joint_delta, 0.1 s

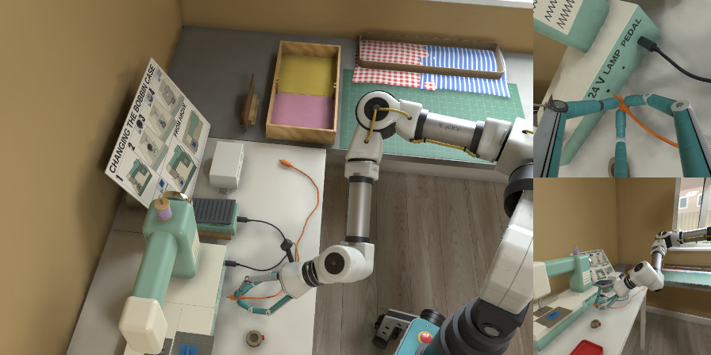R joints 94 -3 -122 110 18 -70 -69, 539 293 796, 67 41 -62, -53 -32 -78, 9, tips 0 -11 197, 11 4 198, -10 3 198. Torso joints 256. Base. Camera 198 714 1982, 33 -51 -79, -84 -55 1

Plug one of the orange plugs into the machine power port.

R486472504481505462519491t500502500i493499498m507498498 B500500500
